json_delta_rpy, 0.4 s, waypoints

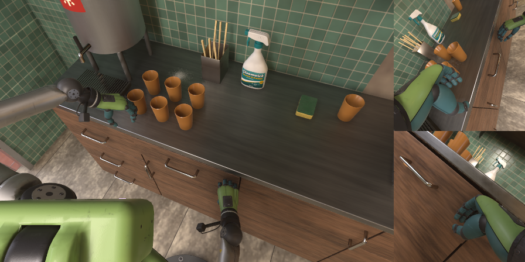R 459 27 764, 48 32 -82, 67 47 58, 10, tips 15 34 125, 21 59 125, 4 60 125, -13 60 122, -28 62 109. L 403 415 1027, -1 0 -100, -82 58 1, 50, tips 14 -15 124, 21 -79 126, 4 -79 125, -13 -80 121, -27 -82 109. Camera 109 -160 1771, 44 36 -82, 55 -83 -7

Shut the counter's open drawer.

{"right": {"position": {"x": 10.6, "y": 1.7, "z": -0.1}, "rotation": {"roll": -0.1, "pitch": 0.0, "yaw": 0.1}, "thumb": {"thumb_x": 0.1, "thumb_y": -0.2, "thumb_z": 0.0}, "index": {"index_x": 0.0, "index_y": 0.1, "index_z": 0.0}, "ring": {"ring_x": -0.5, "ring_y": 2.9, "ring_z": 0.9}, "little": {"little_x": -0.1, "little_y": 0.0, "little_z": 0.0}}, "left": {"position": {"x": 0.3, "y": -0.2, "z": 0.0}, "thumb": {"thumb_x": 0.1, "thumb_y": -0.6, "thumb_z": 0.0}, "index": {"index_x": 0.0, "index_y": 0.5, "index_z": 0.0}, "middle": {"middle_x": 0.0, "middle_y": 0.5, "middle_z": 0.0}, "ring": {"ring_x": 0.0, "ring_y": -0.2, "ring_z": 0.0}, "little": {"little_x": 0.0, "little_y": -0.2, "little_z": 0.0}}}
